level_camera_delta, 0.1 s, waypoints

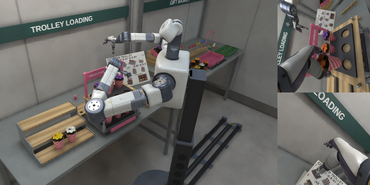R -203 706 1785, -32 91 28, -68 -43 60, 96, tips 15 -12 123, 21 106 124, 4 106 125, -13 107 122, -28 104 102. L -157 754 1307, -42 91 5, -13 0 -99, 63, tips 16 -8 124, 24 -85 126, 6 -86 125, -11 -42 56, -22 -41 51. Base. Camera 1132, 3 53 85, 100 -6 0

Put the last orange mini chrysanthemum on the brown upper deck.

R499500500500500500500 L594499580500499500485t500486499i499506500m500509499r500500500l501500501 B500500500
